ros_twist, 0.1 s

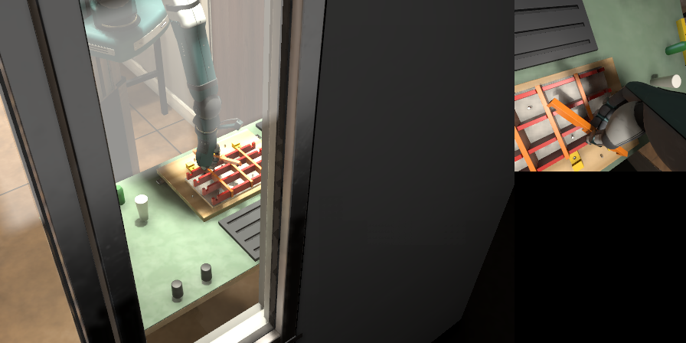R 450 -145 89, -6 64 -76, -11 -76 -64, 3, tips 13 28 126, 21 45 118, 5 47 119. Base. Camera 1104 -1374 1257, -29 69 -66, 92 39 1

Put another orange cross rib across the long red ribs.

twist: {linear: {x: -0.040, y: -0.116, z: -0.012}, angular: {x: -0.01, y: 0.14, z: -0.87}}
gripper: {position: 0.000}
thumb: {thumb_x: 0.000, thumb_y: 0.000, thumb_z: 0.000}
index: {index_x: 0.000, index_y: 0.000, index_z: 0.000}
middle: {middle_x: 0.000, middle_y: 0.000, middle_z: 0.000}
cmd_vel: {linear: {x: 0.000, y: 0.000}, angular: {z: 0.00}}
